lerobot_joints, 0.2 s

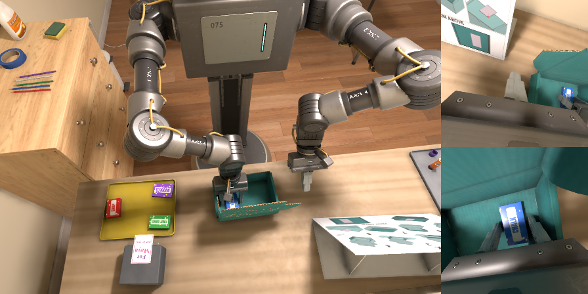R joints 86 4 -120 99 -62 -27 2, 500 -57 858, 31 1 -95, 4 -100 0, 57. L joints 101 20 -123 126 -70 -41 17, 517 181 981, 57 1 -82, 3 -100 0, 0. Torso joints 807. Base. Camera 793 -97 1775, -49 2 -87, 9 100 -3
{"right_j1.pos": 85.7, "right_j2.pos": 4.2, "right_j3.pos": -119.7, "right_j4.pos": 99.1, "right_j5.pos": -61.5, "right_j6.pos": -26.7, "right_j7.pos": 1.9, "right_grip.pos": 52, "left_j1.pos": 101.3, "left_j2.pos": 19.7, "left_j3.pos": -122.9, "left_j4.pos": 126.2, "left_j5.pos": -69.7, "left_j6.pos": -41.2, "left_j7.pos": 17.4, "left_grip.pos": 0, "t1.pos": 807.2, "forward.pos": 0.0, "left.pos": 0.0, "turn_left.pos": 0.0}

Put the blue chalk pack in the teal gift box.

{"right_j1.pos": 85.7, "right_j2.pos": 4.2, "right_j3.pos": -119.7, "right_j4.pos": 99.0, "right_j5.pos": -61.5, "right_j6.pos": -26.7, "right_j7.pos": 1.9, "right_grip.pos": 49, "left_j1.pos": 101.3, "left_j2.pos": 19.7, "left_j3.pos": -122.9, "left_j4.pos": 126.2, "left_j5.pos": -69.7, "left_j6.pos": -41.1, "left_j7.pos": 17.4, "left_grip.pos": 0, "t1.pos": 807.1, "forward.pos": 0.1, "left.pos": 0.0, "turn_left.pos": 0.0}
